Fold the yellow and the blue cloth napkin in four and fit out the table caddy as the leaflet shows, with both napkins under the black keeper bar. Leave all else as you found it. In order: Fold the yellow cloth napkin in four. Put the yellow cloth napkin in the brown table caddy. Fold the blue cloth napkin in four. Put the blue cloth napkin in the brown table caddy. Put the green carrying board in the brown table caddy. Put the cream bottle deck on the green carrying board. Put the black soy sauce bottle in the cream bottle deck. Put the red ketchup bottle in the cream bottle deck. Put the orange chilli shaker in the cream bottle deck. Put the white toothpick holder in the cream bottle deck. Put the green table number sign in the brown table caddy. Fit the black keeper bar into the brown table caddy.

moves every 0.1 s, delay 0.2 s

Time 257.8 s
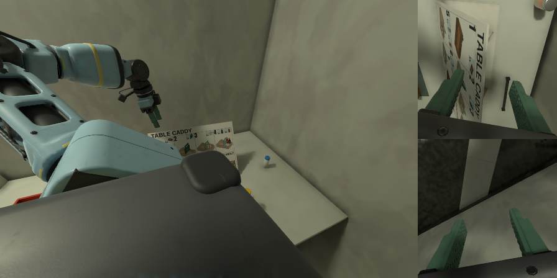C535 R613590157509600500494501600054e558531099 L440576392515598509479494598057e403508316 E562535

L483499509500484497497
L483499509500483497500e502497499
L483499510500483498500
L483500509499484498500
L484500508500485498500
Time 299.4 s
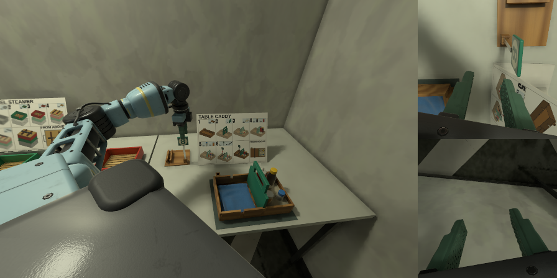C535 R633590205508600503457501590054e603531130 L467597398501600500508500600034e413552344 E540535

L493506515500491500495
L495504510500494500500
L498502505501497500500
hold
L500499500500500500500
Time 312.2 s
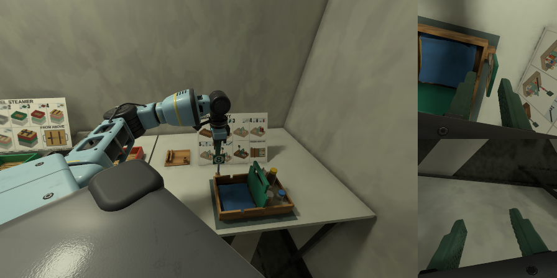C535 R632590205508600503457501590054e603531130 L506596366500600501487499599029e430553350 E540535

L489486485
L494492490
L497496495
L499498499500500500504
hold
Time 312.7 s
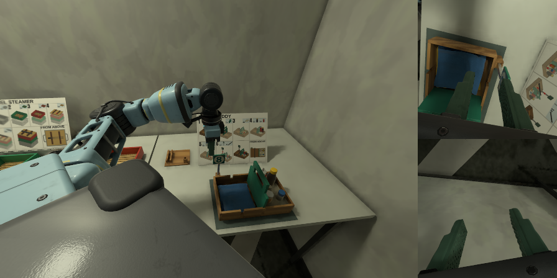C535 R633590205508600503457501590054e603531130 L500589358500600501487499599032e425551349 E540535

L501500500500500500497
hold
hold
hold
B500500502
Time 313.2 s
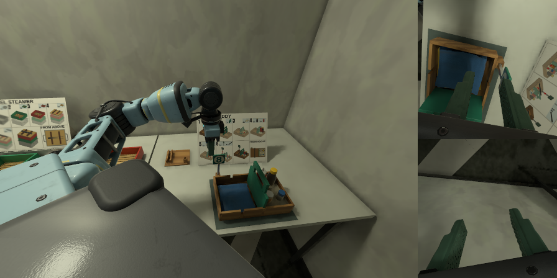C535 R632590205508600503457501590054e603531130 L500589358500600501487499599033e425551349 E540535

B500500509
B500499519
B501498530
B501498540
B501498548
B501497556
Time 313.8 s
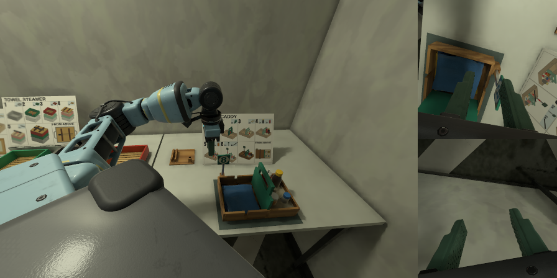C535 R633590205508600503457501590054e605531132 L500589358500600501487499599033e424551348 E540535

B501496563
L500500500 B501496569
B501496573
B501496577
B501496579
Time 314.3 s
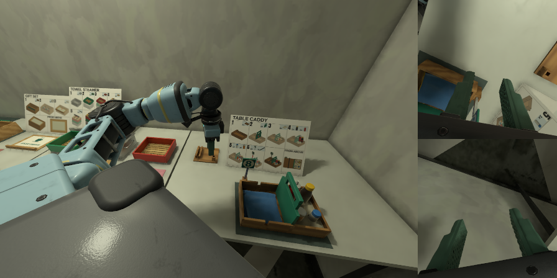C535 R632590205508600503457501590054e606531133 L500589358500600501487499599033e422551347 E540535

B502496580
B502496579
B501496577
B501497574
B501497570
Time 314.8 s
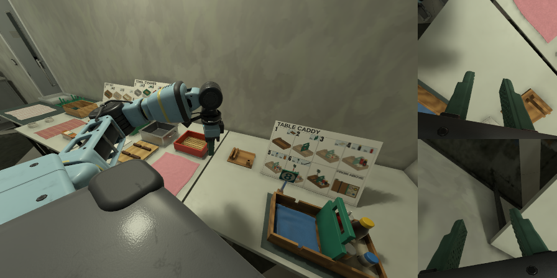C535 R632590205508600503457501590054e606531133 L500589358500600501487499599033e422551347 E540535

B501497564
B501497556
B501497548
B501498540
B500498531
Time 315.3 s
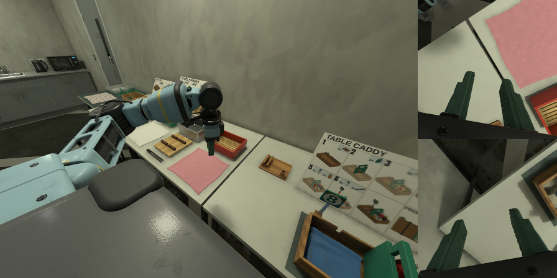C535 R632590205508600503457501590054e605531132 L500589358500600501487499599033e424551348 E540535

B500499521
B500500511
B501498506
B501493512
B503487524
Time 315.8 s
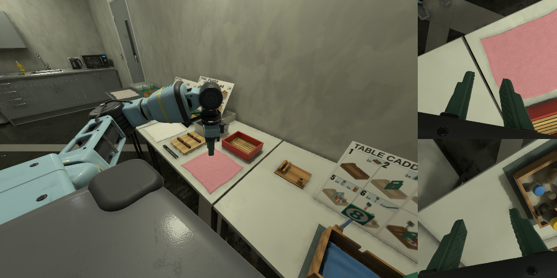C535 R632590205508600503457501590054e604531131 L500589358500600501487499599033e426551349 E540535

B504481537
B505476547
B506471556
B508468562
B509466566
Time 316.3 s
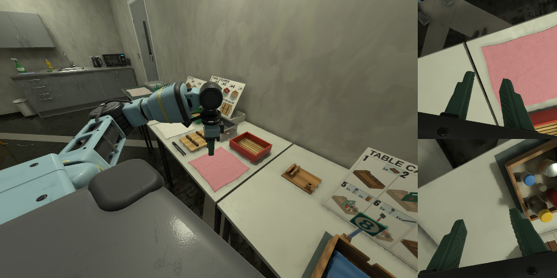C535 R633590205508600503457501590054e607531132 L500589358500600501487499599033e424551346 E540535

B508466567
B508467566
B508469562
B507471555
B505475547
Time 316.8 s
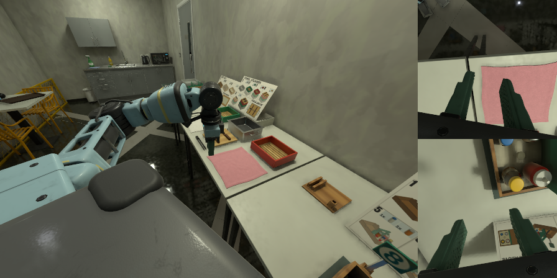C535 R632590205508600503457501590054e607531132 L500589358500600501487499599033e424551347 E540535

B504481538
B503487527
B502493514
B500496505
B499494505
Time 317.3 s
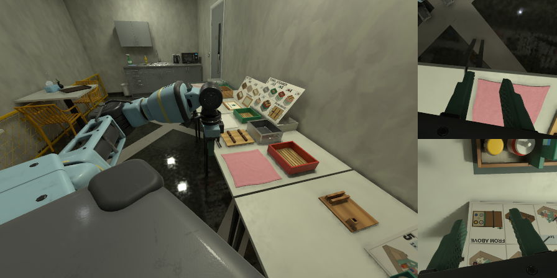C535 R632590205508600503457501590054e603531131 L500589358500600501487499599033e425551349 E540535

B499487511
B500480518
B500474523
B499470527
B499467529
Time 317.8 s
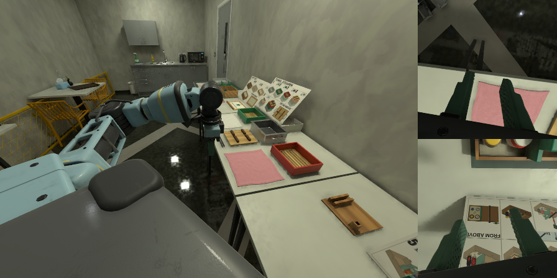C535 R633589205509600503457501590054e606531130 L501589358500600501487499599033e426551347 E540535

B499466530
B500467530
B500469528
B500473525
B499478520
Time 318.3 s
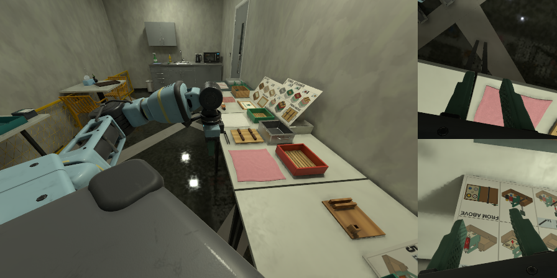C535 R632590205508600503457501590054e605531131 L500589358500600501487499599033e425551348 E540535

B499483515
B499490509
hold
hold
hold
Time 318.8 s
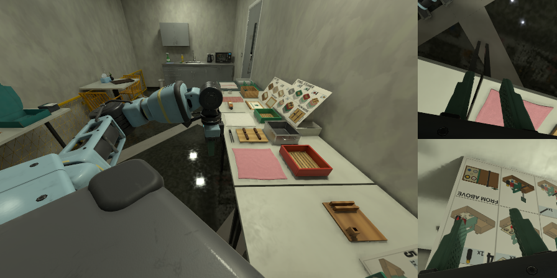C535 R632590205508600503457501590054e603531131 L500589358500600501487499599033e425551350 E540535

hold
hold
hold
hold
hold
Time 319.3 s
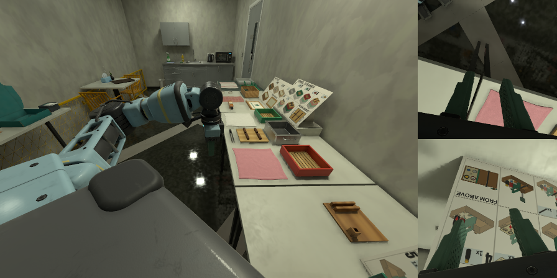C535 R632590205508600503457501590054e603531130 L500589358500600501487499599033e425551349 E540535

E497500
E483500
E458499
E427498
E397498
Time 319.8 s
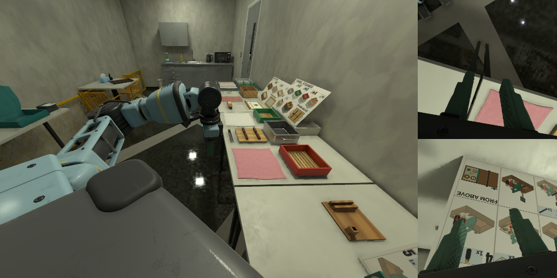C535 R633590210508600503453501588054e607531134 L496589358500600501484499599033e421551346 E538535

E372497
E353497
E342496
E339496
E345496
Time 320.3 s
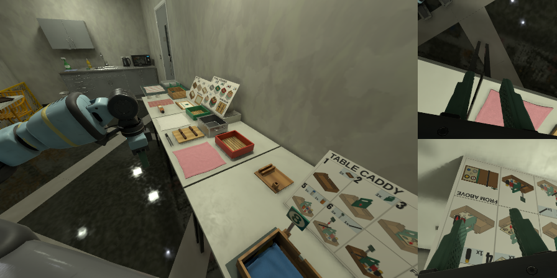C534 R621590291505600508411501545054e643531214 L423589332500600501430499571033e369551279 E502534

E360497
E382498
E411498
E444499
hold
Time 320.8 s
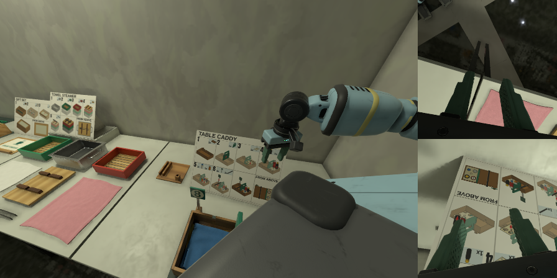C533 R538590360498600509406501466054e610532323 L373590244499600500400499497033e374552168 E456533

hold
hold
hold
hold
hold
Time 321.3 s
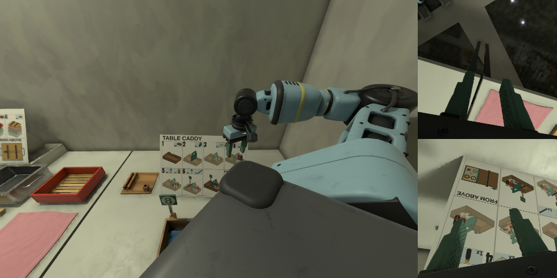C533 R525590363497600508410501457054e600532334 L373590231499600500401499488033e381552156 E450533

R501498504500497500500
R501495508499493499503
R501492512498490499500
R501491514498487499493
R502490515499486499500
R502489516499485498496
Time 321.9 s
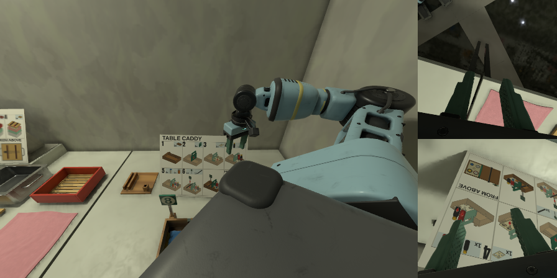C533 R526587368497600506417501444053e599534335 L373590231499600500401499488033e381552156 E450533

R502489516498485498500
R501490517498486498500
R502489517499486498500
R504489517499486499496
R504491520499486500500
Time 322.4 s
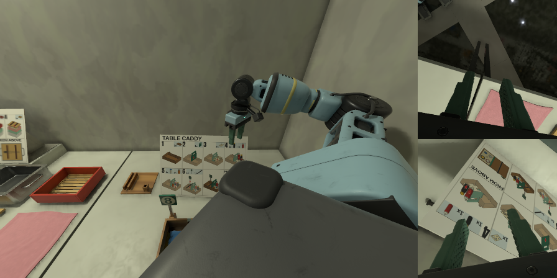C533 R527581377499600502436501424049e595540341 L373590231499600500401499488033e381552156 E450533

R505494523500486500500
R505496527501487502500
R506497531503487505496
R508499532503487507500
R510501532503487507500
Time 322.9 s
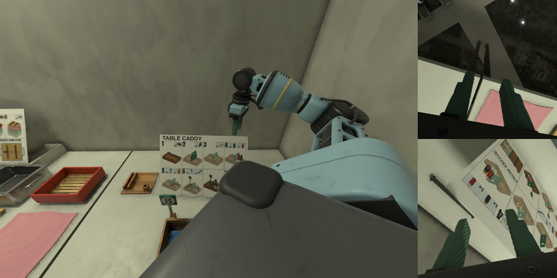C533 R530578390495600502457499410041e591546344 L373590231499600500401499488033e381552156 E450533

R511503531503488506500
R512505530503488506496
R515508528503488508500
R517511526502489509500
R520512524502490509500
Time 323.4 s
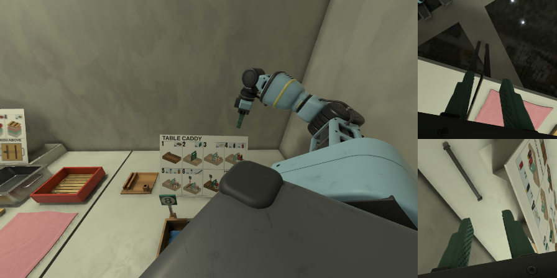C533 R536580407480598503480499402037e591546345 L373590231499600500401499488033e381552156 E450533

R521515522502490509496
R521517521502490509500
R518520518501490508500
R514525513501494507500
R511529509501498505500
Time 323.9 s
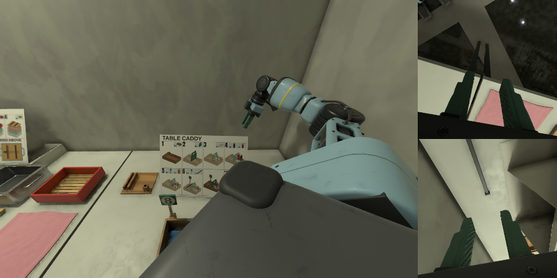C533 R547590419462593500500500400033e590549346 L373590231499600500401499488033e381552156 E450533

R510532505501500504500
R508535502500500505500
R507536502500500505500
R504536502500500505500
R502537502500500504500
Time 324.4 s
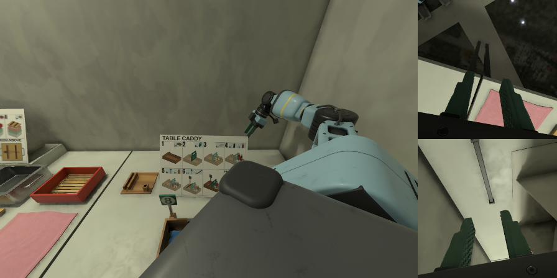C533 R552607421455589500501500400033e590550346 L373590231499600500401499488033e381552156 E450533

R501537502500500503503
R499537501500500502500
R497537500500501501495
R496534500
R496528500
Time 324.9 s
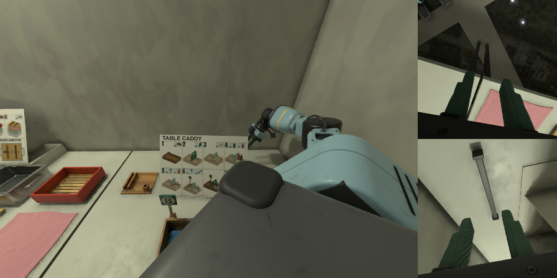C533 R552627422450587500501500400036e586560348 L373590231499600500401499488033e381552156 E450533

R496521500
R497515499
R499507499
hold
R500500500
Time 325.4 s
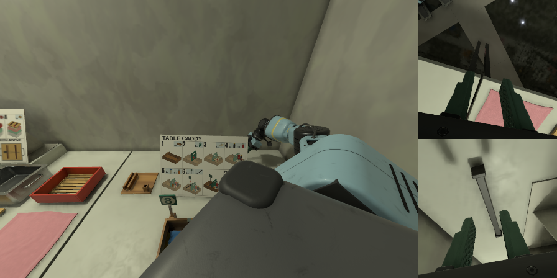C533 R550637422450587500500500400031e583566349 L373590231499600500401499488033e381552156 E450533

hold
R499501501500500500503
R498503501
R496507500500499500495
R494511499
R492514499500500500496
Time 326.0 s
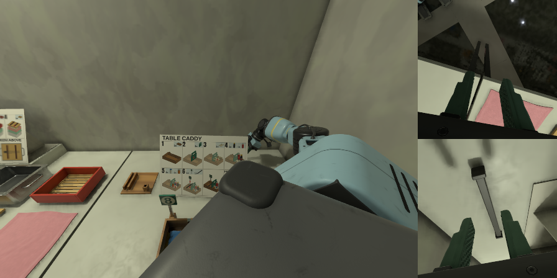C533 R549639422450587500501500400032e582567349 L373590231499600500401499488033e381552156 E450533

R492516500
R492517500
R492517500
R493516501
R494513501501500500503
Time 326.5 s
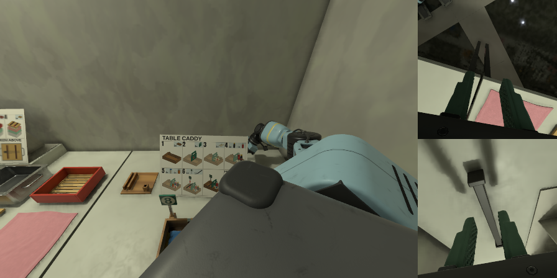C533 R545647421450587499501500400028e578573350 L373590231499600500401499488033e381552156 E450533

R496509500
R499503500500500500497
R500501500
hold
hold
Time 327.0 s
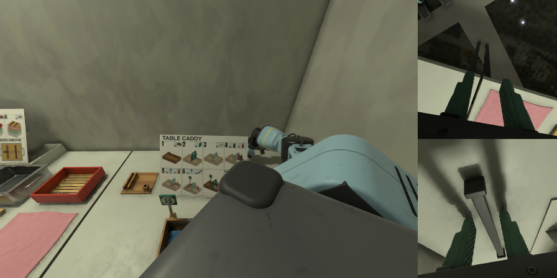C533 R543651422450586500501500400026e575576350 L373590231499600500401499488033e381552156 E450533

hold
hold
R500500500500500500490
hold
hold
hold
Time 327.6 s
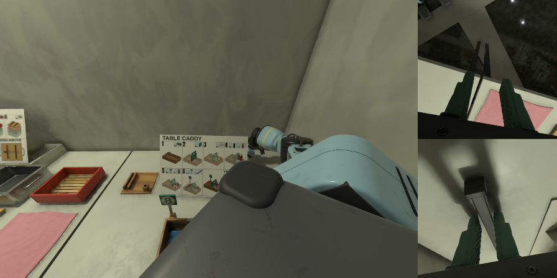C533 R543652422450586500501500400016e575576350 L373590231499600500401499488033e381552156 E450533

R500500500500500500484
hold
hold
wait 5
R500497500
R500493500
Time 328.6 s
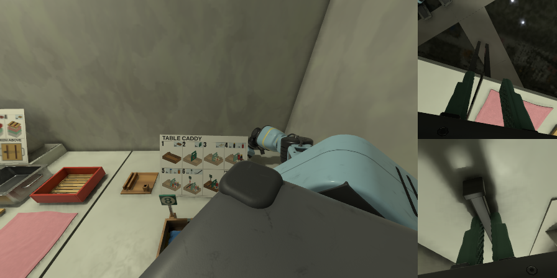C533 R543652422450586500501500400011e575576350 L373590231499600500401499488033e381552156 E450533

R500489500
R501487499
R502484500
R502482500
R502484500
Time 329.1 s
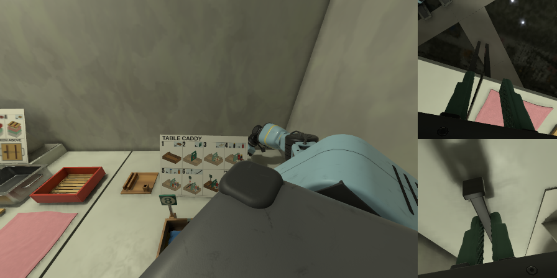C533 R543646422450587500501501400011e579572349 L373590231499600500401499488033e381552156 E450533

R502488500
hold
R500498500
hold
hold
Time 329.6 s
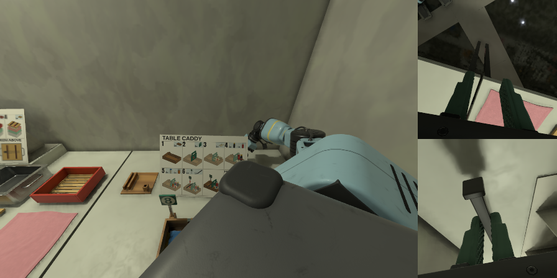C533 R544640422450586500501500400011e581569349 L373590231499600500401499488033e381552156 E450533

R501493500
R502486500
R502477500
R501471499
R501468499
R501468499
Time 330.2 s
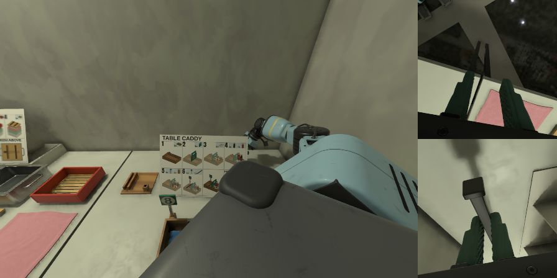C533 R545633422450587500501500400011e584563348 L373590231499600500401499488033e381552156 E450533

R501468500500501500500
R502468500
R501468499
R499468498
R498468499500501500500
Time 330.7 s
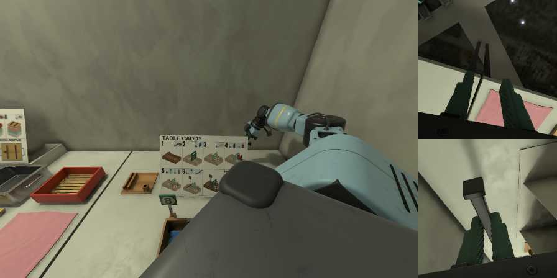C533 R545616421450587501500501400011e589553347 L373590231499600500401499488033e381552156 E450533

R498469499500502500500
R497469499500502501500
R496468500500502501500
R496468500500502500500
R496469500500502500500
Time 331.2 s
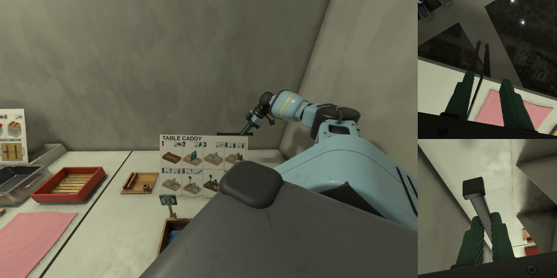C533 R544596421450586502497501400011e591547345 L373590231499600500401499488033e381552156 E450533

R496470499500502500500
R494472496500502500500e500502500 Le500500500
R490476493500504500500
R485481491500507500500
R481488488499509500500
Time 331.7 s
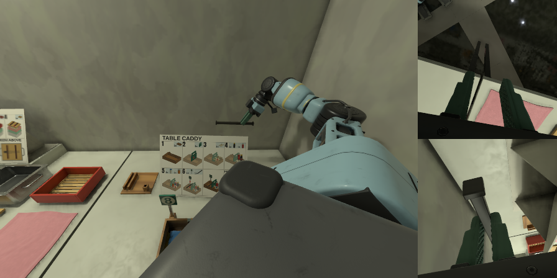C533 R541581419450587505492501400011e592546344 L373590231499600500401499488033e381552156 E450533

R478494485500511501500
R476497484500512501500
R475496483500511500500
R473496483500511500500
R474497484500511501500
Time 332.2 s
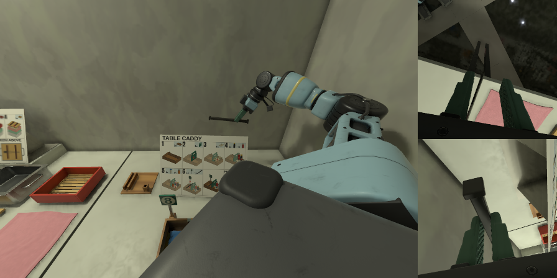C533 R529577411452587515472501404011e596539339 L373590231499600500401499488033e381552156 E450533

R477498485500511501500
R480498487500509500500e499493499
R485498490500507500500
R490499493499505500500
R495499496
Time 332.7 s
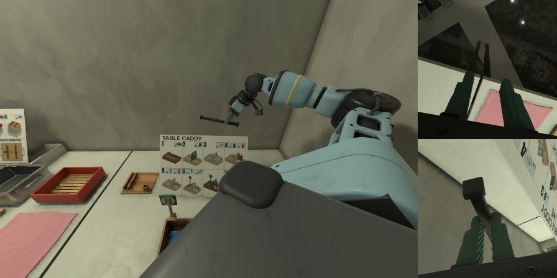C533 R518576404456587523456501410011e597535338 L373590231499600500401499488033e381552156 E450533

hold
hold
hold
hold
B500502499
B499505496
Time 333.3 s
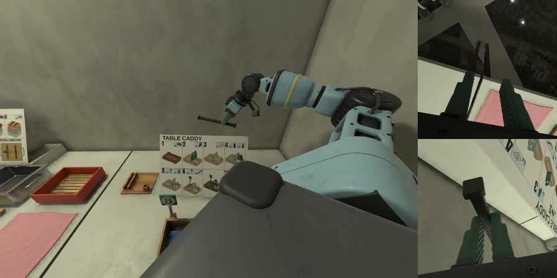C533 R516576402456587524453500412011e597535338 L373590231499600500401499488033e381552156 E450533

B498508493
R499499499501500500500 B497512491
B496516489
B495519487
B495521484
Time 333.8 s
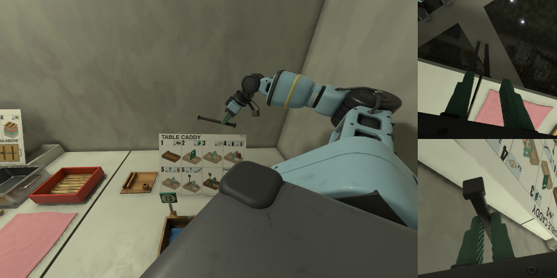C533 R516576402456587524453501412011e597535339 L373590231499600500401499488033e382552156 E450533

B495524482
B494527480
B493529478
B493532477
B493534475
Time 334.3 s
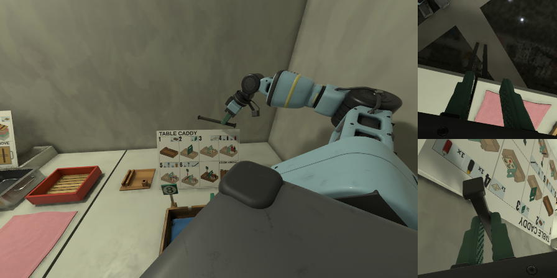C533 R516576402456587524453501412011e597535337 L373590231499600500401499488033e381552156 E450533

B492535474
B492536473
B492538472
B491539471
B491539471
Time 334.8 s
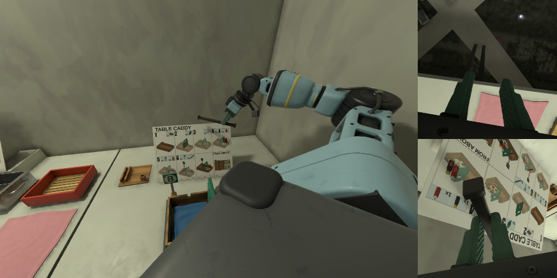C533 R516576402456587524453501412011e596535341 L373589231499600500401499488033e383552157 E450533

B491539471
B492539471
B492539471
B492538472
B492537473
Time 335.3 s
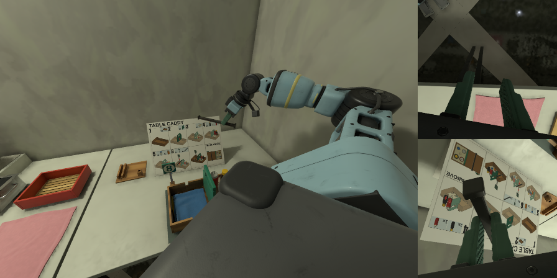C533 R516576402456587524453501412011e597535338 L373590231499600500401499488033e381552156 E450533

B492535474
B492533475
B493532476
B493530478
B494527480
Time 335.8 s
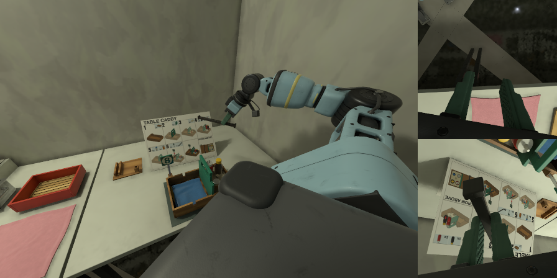C533 R516576402456587524453501412011e597535340 L373590231499600500401499488033e382552157 E450533

B494524482
B495522484
B496519486
B496515489
B497512491
